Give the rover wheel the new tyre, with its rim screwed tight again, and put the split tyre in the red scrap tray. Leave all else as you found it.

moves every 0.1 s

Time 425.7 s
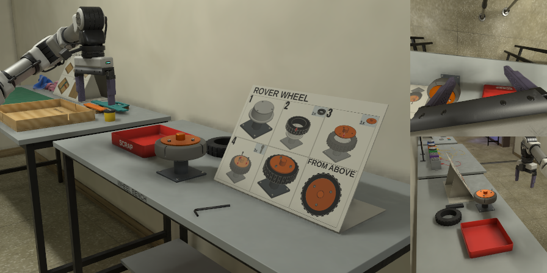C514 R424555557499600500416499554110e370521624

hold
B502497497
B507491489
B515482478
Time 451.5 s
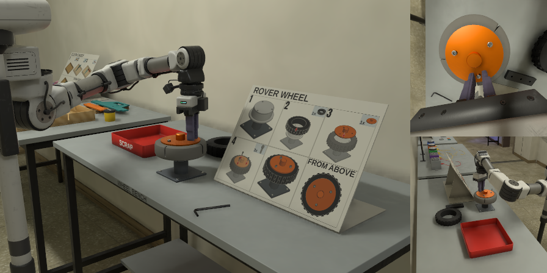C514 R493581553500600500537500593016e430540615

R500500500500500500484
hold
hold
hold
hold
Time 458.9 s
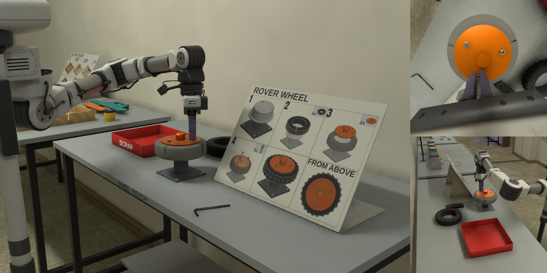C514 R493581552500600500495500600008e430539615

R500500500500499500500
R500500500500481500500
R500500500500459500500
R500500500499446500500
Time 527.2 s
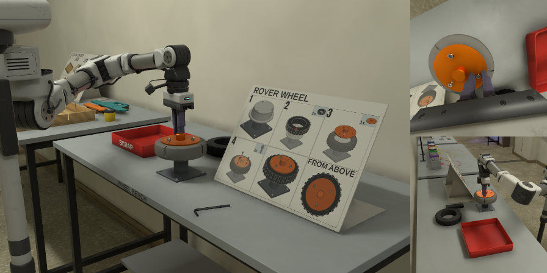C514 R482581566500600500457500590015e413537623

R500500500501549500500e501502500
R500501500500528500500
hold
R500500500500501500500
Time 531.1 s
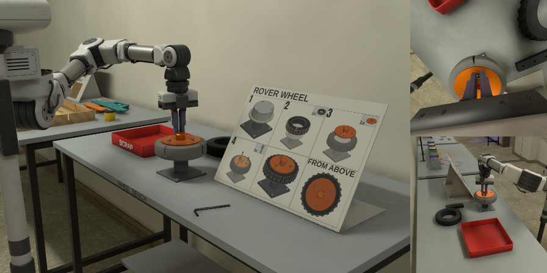C514 R482581566500600500590500544008e410522619

R500500499500499500500
hold
hold
R500500500500500500532
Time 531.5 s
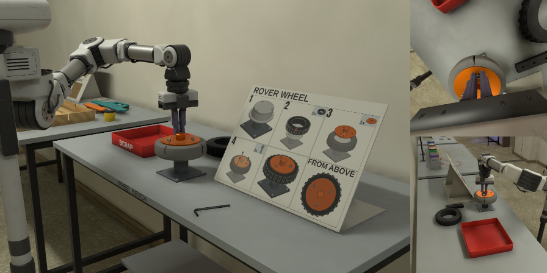C514 R482581566500600500590500544008e410522619

hold
hold
hold
hold
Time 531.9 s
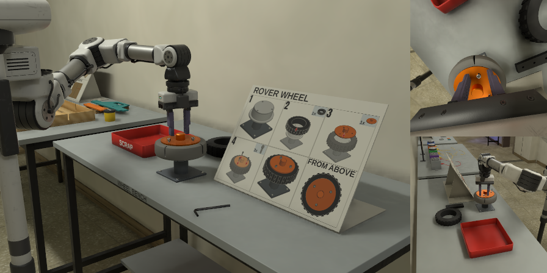C514 R482581566500600500590500545038e410522619

hold
R500497500
R500489500500501500500
R500484498500510500500
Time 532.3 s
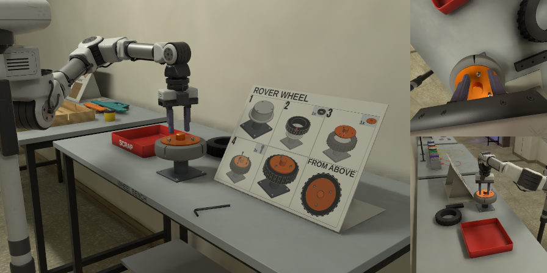C514 R482579566500600500590500544040e409521619

R501487494500530500500e507508501
R502493490500548500500e513517502
R503498487500555500500e517519501
R502499484501556500500e519518499
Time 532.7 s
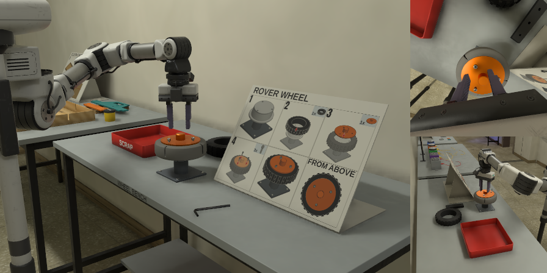C514 R483575562500600500597500477040e414526619

R502500483501556500500e519517498
R502504486500550500500e517518498
R502510491500536500500
R501513495500521500500
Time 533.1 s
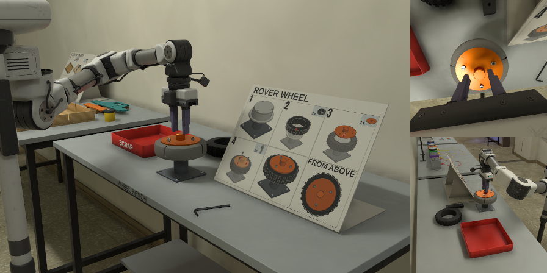C514 R484578556500600500565500424040e420534619

R500513498500509500500
R500510500
R500506500
R500502500
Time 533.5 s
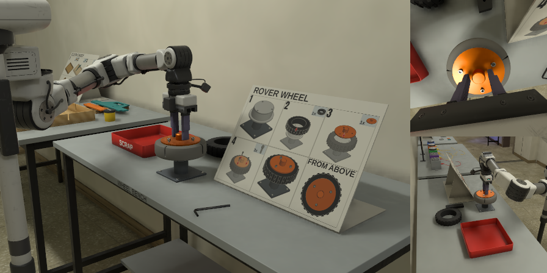C514 R484581556500600500562500421040e421536619

hold
hold
R500500500500500500460
hold
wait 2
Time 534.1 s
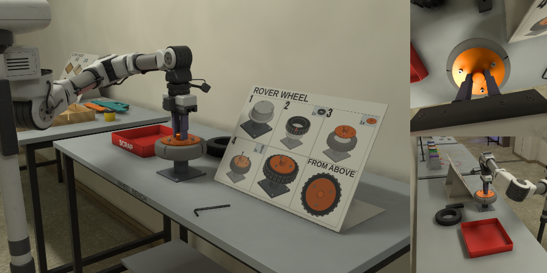C514 R484581556500600500562500421028e421536619

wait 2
R500499500
R500497500
R500494500
R500492500
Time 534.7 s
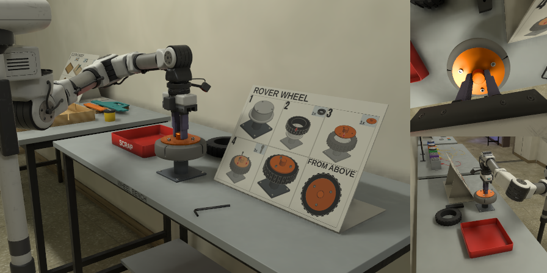C514 R484580556500600500562500421027e421536619

R500493500
R500493500
R500493500
hold
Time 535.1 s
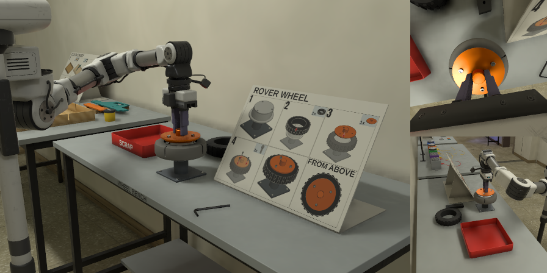C514 R484578556500600500562500421027e421534619

hold
hold
R502488487
R506478472
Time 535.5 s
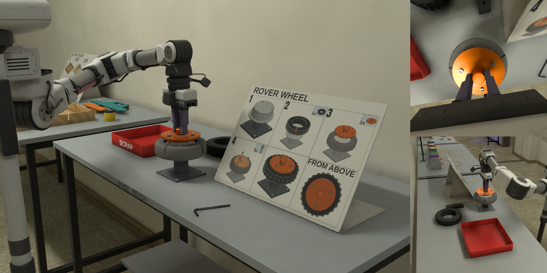C514 R484576555500600500562500422027e422533618

R510482457
R512493450e537490473
R512499446e539493469
R512500445e538494466
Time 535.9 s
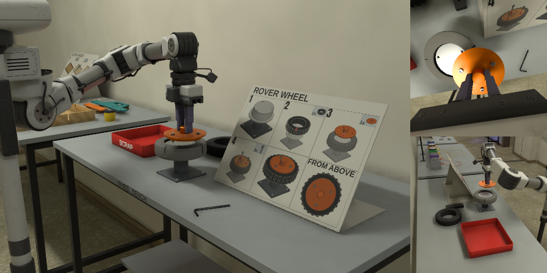C514 R489572535500600500562501421027e437528607

R512500445
R512505449
R508522464
R505541481
